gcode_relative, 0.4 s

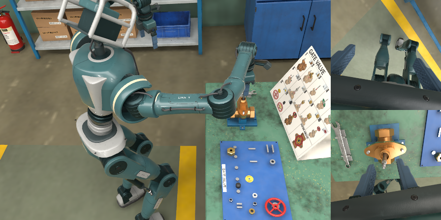R 517 -292 187, 3 -1 -100, -46 -89 0, 40. L 314 161 286, 0 0 -100, 0 -100 0, 110. Base. Camera -250 -1054 1196, 31 62 -72, 84 -53 -9

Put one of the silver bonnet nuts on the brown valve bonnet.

T1 G91 G1 X-37.3 Y-54.4 Z4.2 A-1.0 B-1.4 C14.6 S23.8
